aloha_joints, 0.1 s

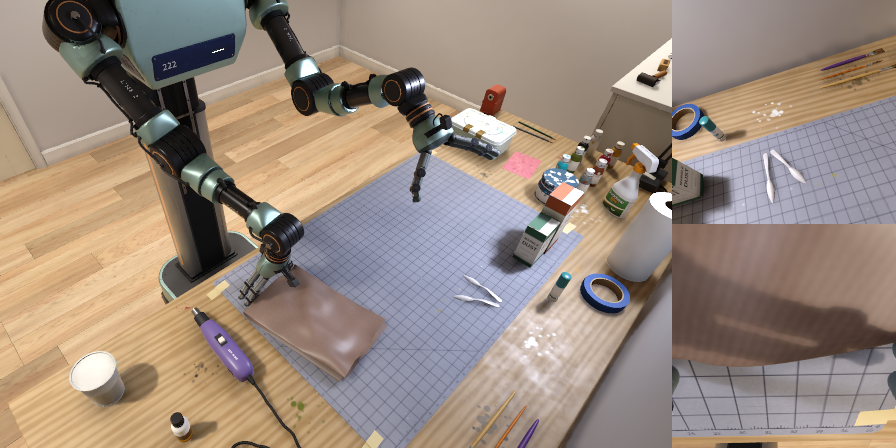R joints 36 -12 44 -8 -99 96, 515 -121 24, -30 -2 -95, 5 -100 1, 126, tips 0 -75 146, 12 74 146, -12 74 147. L joints 44 -3 77 1 -66 69, 792 204 344, 81 -6 -59, -25 -94 -25, 126, tips 0 101 126, 12 -102 129, -12 -102 129. Torso joints 774. Camera 1114 -515 916, -49 52 -70, 70 71 4
[0.762, -0.048, 1.339, 0.013, -1.159, 1.202, 1.00, 0.000, 0.101, 0.126, 0.012, -0.102, 0.129, -0.012, -0.102, 0.129, 0.634, -0.215, 0.772, -0.148, -1.721, 1.678, 1.00, 0.000, -0.075, 0.146, 0.012, 0.074, 0.146, -0.012, 0.074, 0.147, 0.774]

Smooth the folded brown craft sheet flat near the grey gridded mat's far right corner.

[0.762, -0.048, 1.339, 0.012, -1.159, 1.202, 1.00, 0.000, 0.102, 0.125, 0.012, -0.103, 0.128, -0.012, -0.102, 0.128, 0.640, -0.216, 0.781, -0.154, -1.632, 1.658, 1.00, 0.000, -0.075, 0.146, 0.012, 0.074, 0.147, -0.012, 0.074, 0.147, 0.774]
